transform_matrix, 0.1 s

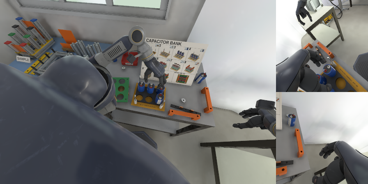R 458 -216 216, 3 12 -99, 98 -18 0, 57, tips 15 11 125, 24 83 125, 6 83 125, -10 40 66, -22 40 59. L 350 188 217, -12 -3 -99, -27 96 0, 57, tips 15 -10 124, 24 -83 125, 6 -83 125, -10 -40 66, -21 -39 60. Base. Head 43 60. Camera 82 46 625, 37 34 -86, 68 -73 0
right matrix: 0.174 0.984 0.026 0.458 0.977 -0.175 0.121 -0.216 0.124 0.004 -0.992 0.216; gripper: 0.057; thumb: 0.015 0.011 0.125; index: 0.024 0.083 0.125; middle: 0.006 0.083 0.125; ring: -0.010 0.040 0.066; little: -0.022 0.040 0.059
left matrix: -0.956 -0.269 -0.120 0.350 -0.268 0.963 -0.031 0.188 0.124 0.002 -0.992 0.217; gripper: 0.057; thumb: 0.015 -0.010 0.124; index: 0.024 -0.083 0.125; middle: 0.006 -0.083 0.125; ring: -0.010 -0.040 0.066; little: -0.021 -0.039 0.060
base: 0.000 0.000 0.000
head: 0.750 1.041

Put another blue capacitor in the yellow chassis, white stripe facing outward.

right matrix: 0.174 0.984 0.025 0.458 0.977 -0.176 0.121 -0.217 0.124 0.003 -0.992 0.215; gripper: 0.058; ring: -0.010 0.041 0.065; little: -0.021 0.040 0.058
left matrix: -0.956 -0.269 -0.120 0.351 -0.267 0.963 -0.031 0.187 0.124 0.003 -0.992 0.217; gripper: 0.058; thumb: 0.015 -0.011 0.124; ring: -0.010 -0.040 0.065; little: -0.022 -0.039 0.060
base: 0.002 -0.010 0.091
head: 0.747 1.040
